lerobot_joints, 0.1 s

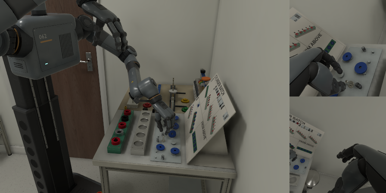R joints 83 65 -40 114 -103 102 -118, 468 -84 489, 0 0 -100, 100 0 0, 96, tips 17 -13 122, 29 106 123, 6 107 125, -18 107 121. L joints 33 47 -62 99 18 -48 58, 600 120 61, 7 -2 -100, -97 25 -7, 9, tips 17 -28 124, 25 -64 125, 6 -44 74, -13 -40 66. Torso joints 789. Base. Camera 907 -680 645, -41 80 -43, 89 46 0
{"right_j1.pos": 83.2, "right_j2.pos": 65.2, "right_j3.pos": -39.8, "right_j4.pos": 114.0, "right_j5.pos": -102.9, "right_j6.pos": 101.9, "right_j7.pos": -118.2, "right_grip.pos": 100, "right_thumb_x.pos": 16.8, "right_thumb_y.pos": -12.7, "right_thumb_z.pos": 121.9, "right_index_x.pos": 29.1, "right_index_y.pos": 106.0, "right_index_z.pos": 123.5, "right_middle_x.pos": 5.6, "right_middle_y.pos": 107.0, "right_middle_z.pos": 124.6, "right_ring_x.pos": -18.0, "right_ring_y.pos": 106.8, "right_ring_z.pos": 121.1, "left_j1.pos": 33.4, "left_j2.pos": 46.9, "left_j3.pos": -62.1, "left_j4.pos": 98.7, "left_j5.pos": 17.6, "left_j6.pos": -48.1, "left_j7.pos": 58.4, "left_grip.pos": 9, "left_thumb_x.pos": 16.9, "left_thumb_y.pos": -28.5, "left_thumb_z.pos": 124.0, "left_index_x.pos": 25.0, "left_index_y.pos": -63.8, "left_index_z.pos": 124.6, "left_middle_x.pos": 5.6, "left_middle_y.pos": -44.0, "left_middle_z.pos": 74.5, "left_ring_x.pos": -13.1, "left_ring_y.pos": -40.2, "left_ring_z.pos": 66.4, "t1.pos": 789.4, "forward.pos": 0.0, "left.pos": 0.0, "turn_left.pos": 0.0}

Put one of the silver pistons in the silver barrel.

{"right_j1.pos": 83.2, "right_j2.pos": 65.3, "right_j3.pos": -39.8, "right_j4.pos": 114.0, "right_j5.pos": -102.9, "right_j6.pos": 101.9, "right_j7.pos": -118.2, "right_grip.pos": 100, "right_thumb_x.pos": 16.8, "right_thumb_y.pos": -12.7, "right_thumb_z.pos": 121.9, "right_index_x.pos": 29.1, "right_index_y.pos": 105.9, "right_index_z.pos": 123.5, "right_middle_x.pos": 5.6, "right_middle_y.pos": 107.0, "right_middle_z.pos": 124.6, "right_ring_x.pos": -18.0, "right_ring_y.pos": 106.8, "right_ring_z.pos": 121.1, "left_j1.pos": 32.6, "left_j2.pos": 45.5, "left_j3.pos": -62.5, "left_j4.pos": 96.3, "left_j5.pos": 16.1, "left_j6.pos": -46.4, "left_j7.pos": 58.5, "left_grip.pos": 10, "left_thumb_x.pos": 16.9, "left_thumb_y.pos": -28.3, "left_thumb_z.pos": 124.0, "left_index_x.pos": 25.0, "left_index_y.pos": -63.9, "left_index_z.pos": 124.6, "left_middle_x.pos": 5.6, "left_middle_y.pos": -44.1, "left_middle_z.pos": 73.8, "left_ring_x.pos": -13.3, "left_ring_y.pos": -40.0, "left_ring_z.pos": 65.8, "t1.pos": 789.5, "forward.pos": -0.2, "left.pos": 0.0, "turn_left.pos": 0.0}
